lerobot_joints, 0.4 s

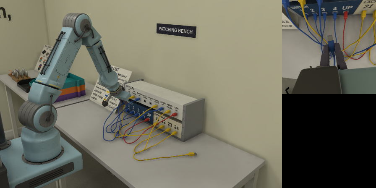R joints -13 30 0 124 9 -10 -2, 568 111 922, 55 11 -83, 18 -98 0, 14. Torso joints 513. Base. Camera -250 -969 1446, 62 71 -33, 75 -66 0
{"j1.pos": -13.0, "j2.pos": 30.2, "j3.pos": -0.2, "j4.pos": 124.2, "j5.pos": 9.2, "j6.pos": -10.0, "j7.pos": -2.1, "grip.pos": 19, "t1.pos": 513.4, "forward.pos": 0.0, "left.pos": 0.0, "turn_left.pos": 0.0}

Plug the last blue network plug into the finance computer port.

{"j1.pos": -9.7, "j2.pos": 36.0, "j3.pos": -5.0, "j4.pos": 113.4, "j5.pos": 9.8, "j6.pos": -3.5, "j7.pos": -2.0, "grip.pos": 11, "t1.pos": 513.4, "forward.pos": 0.0, "left.pos": 0.0, "turn_left.pos": 0.0}
